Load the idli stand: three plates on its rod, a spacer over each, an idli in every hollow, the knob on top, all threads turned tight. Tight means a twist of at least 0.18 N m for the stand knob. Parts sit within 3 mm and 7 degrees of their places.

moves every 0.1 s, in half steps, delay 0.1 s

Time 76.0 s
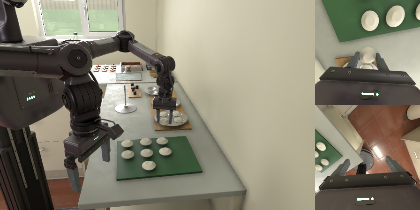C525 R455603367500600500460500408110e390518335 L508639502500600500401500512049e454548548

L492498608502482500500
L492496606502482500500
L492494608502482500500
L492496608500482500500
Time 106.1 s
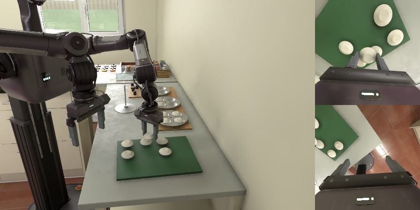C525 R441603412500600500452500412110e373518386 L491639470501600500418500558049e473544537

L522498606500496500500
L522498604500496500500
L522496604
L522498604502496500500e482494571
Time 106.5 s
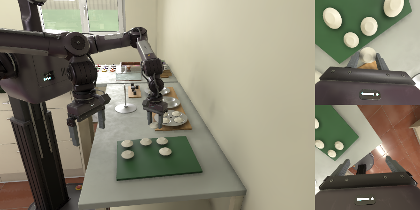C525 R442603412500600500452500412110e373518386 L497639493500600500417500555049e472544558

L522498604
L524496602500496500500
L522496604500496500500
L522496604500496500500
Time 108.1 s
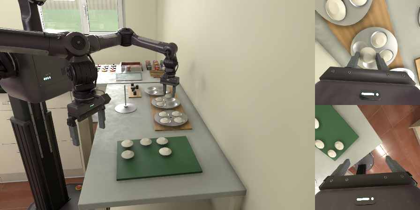C525 R442603412500600500452500412110e373518386 L519638584499600500411500546049e449550600

L511516559
L503528530502498500500
L499524510
L498512500
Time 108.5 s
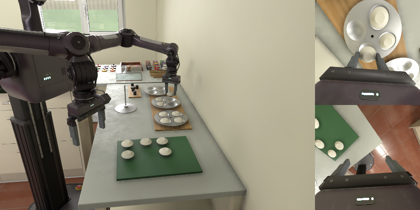C525 R442603412500600500452500412110e373518386 L522642598500600500410500544049e451551599

hold
hold
hold
L498498498
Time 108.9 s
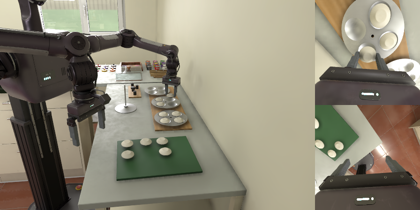C525 R442603412500600500452500412110e373518386 L522644598500600501410499544049e451551599

hold
L498502498
L498506498
L498516500
L498522500
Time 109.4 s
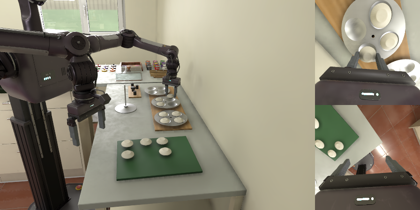C525 R442603412500600500452500412110e373518386 L522645598500600501410499544049e452552598

L498518498
L498510498500500498514
hold
hold
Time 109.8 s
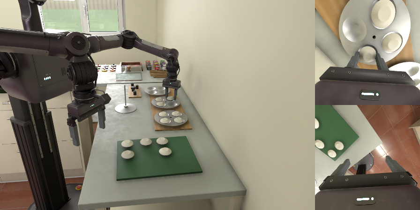C525 R442603412500600500452500412110e373518386 L522649598500600501410500544049e452553597

hold
hold
L496494498
L496486498
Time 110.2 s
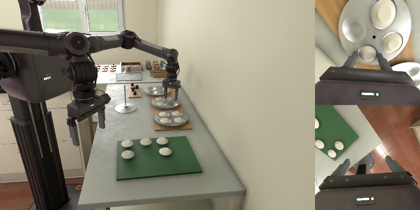C525 R442603412500600500452500412110e373518386 L522649598500600501410500544063e452553597

L496468496
L495452489
L493454459
L489466427
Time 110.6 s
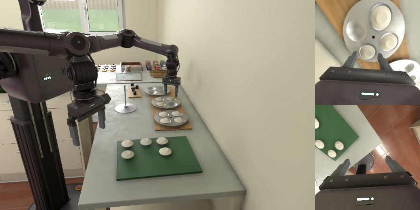C525 R442603412500600500452500412110e373518386 L522642596501600500410500544063e451552599

L487482405
L486494395500502502500
L485500391
L487500391
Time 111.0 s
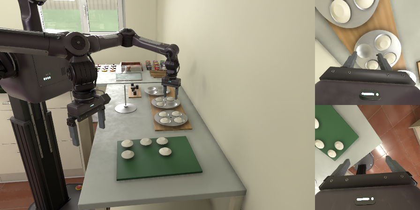C525 R442603412500600500452500412110e373518386 L520639575500600501411500545063e452550598

L485498391
L485498391498502500500
L485500393
L485500393
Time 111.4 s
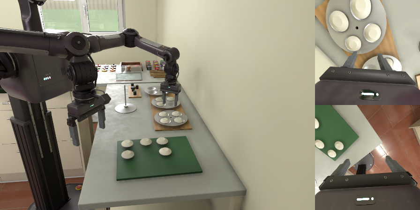C525 R442603412500600500452500412110e373518386 L517639551500600500411499546063e458550591

L485500391500502498500
L487498391e537490435
L485498393500502500500
L487498393500502500503e533492424
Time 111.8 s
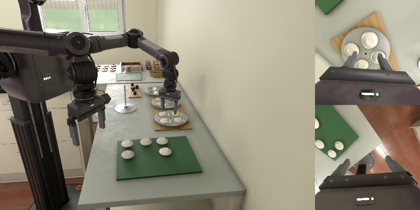C525 R442603412500600500452500412110e373518386 L515640528500600501412500547063e465548580

L485500391e530492416
L485498391
L485498393e521496407
L485500393498502500500e515490404
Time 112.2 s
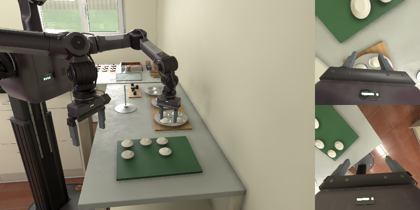C525 R442603412500600500452500412110e373518386 L512640504500600501412500547066e471547563

L487500393
L487500393
L485500393500502500500
L486500395
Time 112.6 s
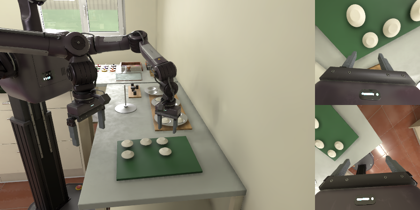C525 R442603412500600500452500412110e373518386 L510641480500600500412500548066e473546542

L486500397
L487502405
L490516433
L494528464
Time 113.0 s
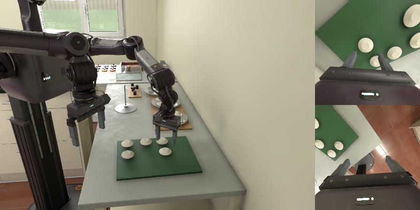C525 R441603412500600500452500412110e373518386 L508641458500600501413499549066e469550520

L497524488
L500514502
L499506506
hold
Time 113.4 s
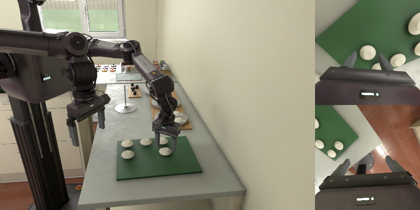C525 R441603412500600500452500412110e373518386 L508646455500600501413500549066e467554513

hold
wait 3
L496498504
hold
hold
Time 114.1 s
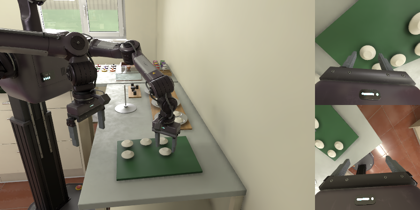C525 R441603412500600500452500412110e373518386 L507646455500600500413500549066e467554513

L496502504
L496508504
L495518505
L496524504
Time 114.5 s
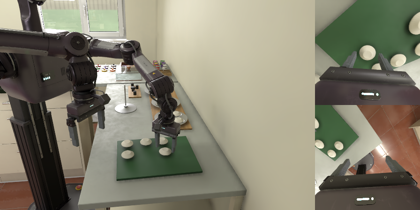C525 R441603412500600500452500412110e373518386 L507647455500600500413500549066e467554513

L496520504
L496512502
L496504502
hold
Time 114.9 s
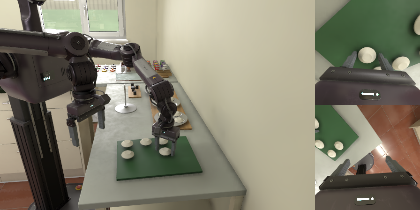C525 R442603412500600500452500412110e373518386 L507652455500600500413500549066e467557513

L498498504500502500483
hold
hold
hold
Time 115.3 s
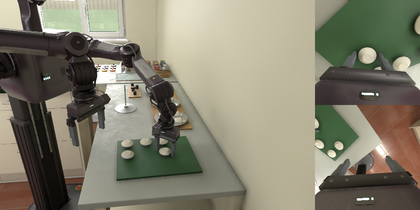C525 R441603412500600500452500412110e373518386 L507652455500600501413500550062e467557512

L496498502500500500497
L496498502500500500490
hold
L496494504500500500509
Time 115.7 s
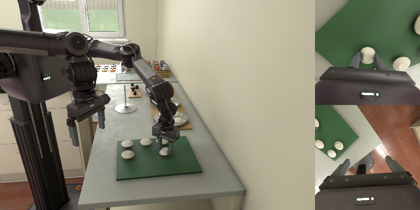C525 R441603412500600500452500412110e373518386 L507652455500600501413499550039e466557512

L496488504
L496470504
L497452510e507468507
L502444532
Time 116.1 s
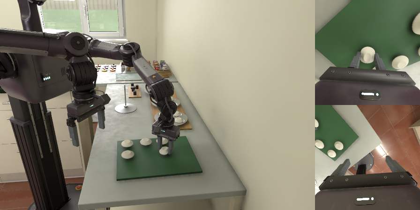C525 R442603412500600500452500412110e373518386 L507649455500600501413499550039e467555513

L505450558
L508470586
L510488606
L513496611
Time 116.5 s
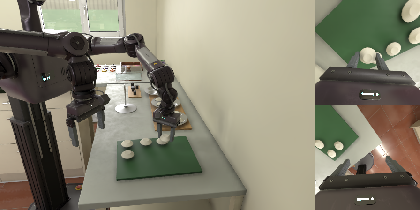C525 R441603412500600500452500412110e373518386 L508639466500600501413500550049e471547527

L513498609
L512496605
L512496605500498500500e495492577
L510498606e490492574
